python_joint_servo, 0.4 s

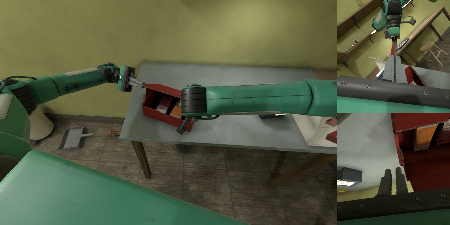R joints 88 12 -101 114 -132 94 111, 540 30 175, 61 -8 -79, 13 99 0, 9. L joints 62 56 -82 73 -2 92 17, 562 284 209, -30 -94 15, -61 6 -79, 2. Torso joints 658. Base. Head 18 51. Camera 127 26 643, 59 19 -78, 30 -95 0
right.servo_j([1.542, 0.217, -1.758, 1.984, -2.304, 1.641, 1.938])
right.gripper.move(0.009)
left.servo_j([1.082, 0.973, -1.440, 1.282, -0.039, 1.606, 0.299])
left.gripper.move(0.002)
torso.move(0.658)
base.move(0.000, 0.000, 0.000)
head.move(0.309, 0.896)

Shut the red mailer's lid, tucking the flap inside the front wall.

right.servo_j([1.558, 0.194, -1.626, 1.661, -1.981, 1.532, 1.594])
right.gripper.move(0.000)
left.servo_j([1.062, 0.967, -1.416, 1.272, -0.121, 1.626, 0.013])
left.gripper.move(0.000)
